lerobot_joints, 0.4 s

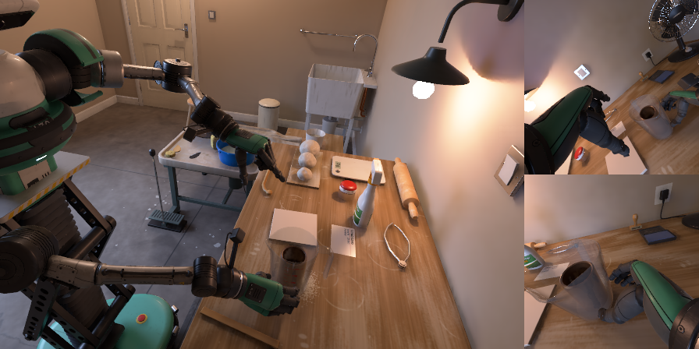R joints 41 4 -34 47 33 -24 51, 676 -14 50, 25 70 -67, 94 -34 0, 61, tips 15 9 125, 21 85 126, 4 85 125, -12 86 122, -28 88 110. L joints 74 51 -79 108 -152 50 -118, 588 115 266, 41 -10 -91, -88 21 -42, 68, tips 15 10 124, 15 -102 125, 6 -43 74, -10 -40 66, -22 -39 60. Torso joints 405. Camera 699 -485 684, -16 82 -55, 97 22 6
{"right_j1.pos": 41.0, "right_j2.pos": 4.5, "right_j3.pos": -33.6, "right_j4.pos": 47.0, "right_j5.pos": 33.3, "right_j6.pos": -24.2, "right_j7.pos": 51.5, "right_grip.pos": 64, "right_thumb_x.pos": 15.0, "right_thumb_y.pos": 8.8, "right_thumb_z.pos": 124.5, "right_index_x.pos": 21.0, "right_index_y.pos": 84.8, "right_index_z.pos": 125.6, "right_middle_x.pos": 4.0, "right_middle_y.pos": 85.4, "right_middle_z.pos": 125.3, "right_ring_x.pos": -12.4, "right_ring_y.pos": 86.1, "right_ring_z.pos": 121.7, "right_little_x.pos": -27.9, "right_little_y.pos": 88.3, "right_little_z.pos": 109.5, "left_j1.pos": 74.4, "left_j2.pos": 50.6, "left_j3.pos": -79.4, "left_j4.pos": 108.2, "left_j5.pos": -151.6, "left_j6.pos": 50.4, "left_j7.pos": -117.6, "left_grip.pos": 71, "left_thumb_x.pos": 14.9, "left_thumb_y.pos": 10.4, "left_thumb_z.pos": 123.5, "left_index_x.pos": 15.2, "left_index_y.pos": -102.1, "left_index_z.pos": 124.9, "left_middle_x.pos": 6.1, "left_middle_y.pos": -43.3, "left_middle_z.pos": 74.4, "left_ring_x.pos": -10.3, "left_ring_y.pos": -40.4, "left_ring_z.pos": 65.7, "left_little_x.pos": -21.6, "left_little_y.pos": -39.2, "left_little_z.pos": 59.6, "t1.pos": 404.6}

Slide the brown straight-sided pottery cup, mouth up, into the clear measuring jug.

{"right_j1.pos": 41.2, "right_j2.pos": 2.0, "right_j3.pos": -33.0, "right_j4.pos": 45.8, "right_j5.pos": 29.2, "right_j6.pos": -24.0, "right_j7.pos": 53.8, "right_grip.pos": 64, "right_thumb_x.pos": 15.1, "right_thumb_y.pos": 8.5, "right_thumb_z.pos": 124.5, "right_index_x.pos": 21.0, "right_index_y.pos": 85.0, "right_index_z.pos": 125.6, "right_middle_x.pos": 4.0, "right_middle_y.pos": 85.2, "right_middle_z.pos": 125.3, "right_ring_x.pos": -12.5, "right_ring_y.pos": 86.1, "right_ring_z.pos": 121.7, "right_little_x.pos": -27.5, "right_little_y.pos": 89.0, "right_little_z.pos": 109.4, "left_j1.pos": 74.4, "left_j2.pos": 50.7, "left_j3.pos": -79.4, "left_j4.pos": 108.2, "left_j5.pos": -151.6, "left_j6.pos": 50.3, "left_j7.pos": -117.7, "left_grip.pos": 71, "left_thumb_x.pos": 15.0, "left_thumb_y.pos": 10.6, "left_thumb_z.pos": 123.8, "left_index_x.pos": 15.3, "left_index_y.pos": -103.4, "left_index_z.pos": 124.7, "left_middle_x.pos": 6.1, "left_middle_y.pos": -43.3, "left_middle_z.pos": 74.5, "left_ring_x.pos": -10.3, "left_ring_y.pos": -40.3, "left_ring_z.pos": 65.6, "left_little_x.pos": -21.4, "left_little_y.pos": -39.3, "left_little_z.pos": 59.6, "t1.pos": 404.6}
